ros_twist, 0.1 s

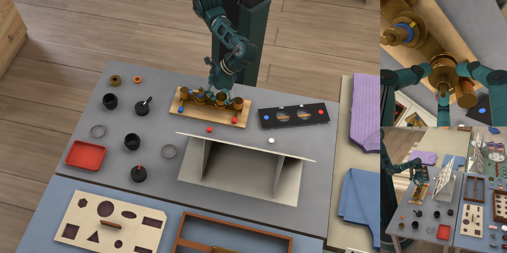R 198 265 82, 1 0 -100, -85 53 0, 40, tips 0 -29 153, 25 14 153, -25 14 152. Base. Camera 807 928 1321, -30 -43 -85, -79 61 -3

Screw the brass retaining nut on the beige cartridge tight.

twist: {linear: {x: 0.000, y: 0.000, z: 0.000}, angular: {x: 0.00, y: 0.00, z: -0.04}}
gripper: {position: 0.043}
thumb: {thumb_x: 0.000, thumb_y: -0.012, thumb_z: -0.009}
index: {index_x: 0.017, index_y: 0.004, index_z: -0.005}
middle: {middle_x: -0.017, middle_y: 0.004, middle_z: -0.009}
cmd_vel: {linear: {x: 0.000, y: 0.000}, angular: {z: 0.00}}
